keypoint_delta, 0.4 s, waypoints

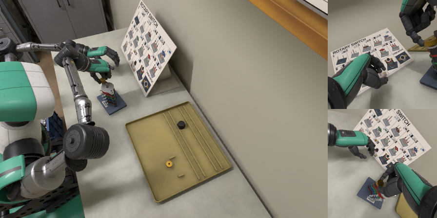R -257 675 636, 0 100 0, 75 0 66, 10, tips 13 29 125, 16 62 126, 7 45 70, -10 42 62, -22 41 56. L -235 728 778, 64 75 -16, -77 63 -14, 20, tips 15 -30 124, 21 -64 125, 4 -65 125, -12 -65 122, -27 -67 109. Base. Camera 806, 2 82 58, 100 -2 0

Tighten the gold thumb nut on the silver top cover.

R500499500495500495505500505t497496499i505504500m500500500r500500500l500500500 L500499500496504499503498500t500499499i500500500m500501499r500500500 B500500500
